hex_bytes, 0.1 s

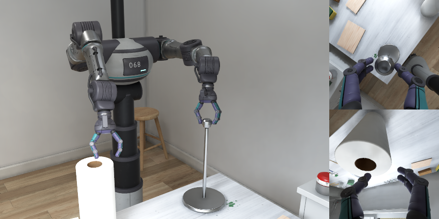R -154 410 863, 9 89 -46, 98 0 20, 43, tips 0 -28 96, 8 27 96, -8 27 96. L 133 377 1034, -2 94 -34, -90 13 42, 34, tips 0 23 96, 8 -23 97, -8 -23 97. Camera 1422, 0 31 95, 100 0 0

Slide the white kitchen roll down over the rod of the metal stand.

80080080080080080079D800800800800800800800800800800800800800800800B0C8007E9800800824800800817800
